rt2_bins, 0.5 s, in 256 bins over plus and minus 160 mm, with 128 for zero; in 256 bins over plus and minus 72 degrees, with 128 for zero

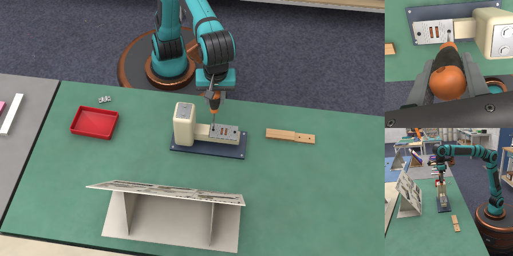R 726 289 249, 0 0 -100, 14 -99 0, 33. Camera 1518 351 1295, -54 -9 -83, -14 99 -2

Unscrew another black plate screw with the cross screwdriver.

0 128 127 128 128 128 70 200
